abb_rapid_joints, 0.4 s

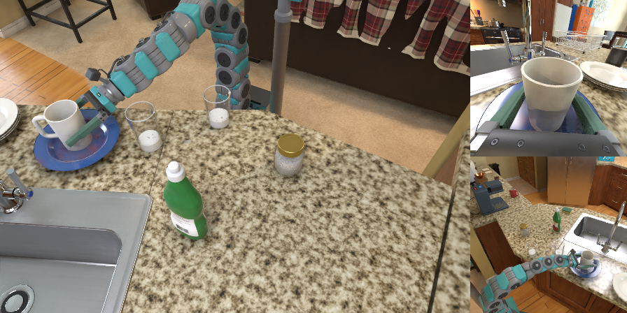R joints 1 -1 4 25 -68 7 -116, 657 -131 964, 90 -32 -28, -34 -94 0, 80. Torso joints 214. Camera 937 556 1570, -53 -34 -78, -50 87 -3
MoveAbsJ [1.2,-1.5,3.8,25.1,-68.0,7.3,-115.7], vmax, fine, tool0;
g_MoveTo 80.0;
Set_torso [214.4];

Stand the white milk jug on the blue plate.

MoveAbsJ [0.5,-2.4,3.6,25.7,-67.7,7.7,-115.7], vmax, fine, tool0;
